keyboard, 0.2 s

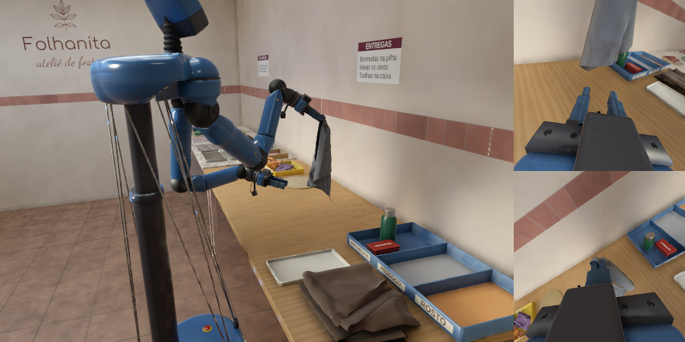R 262 223 1585, 80 59 10, -4 21 -98, 2. L 110 551 1665, 91 23 -35, -36 0 -93, 35. Base. Camera 720, -1 28 96, 100 4 0

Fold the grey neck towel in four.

R> x2
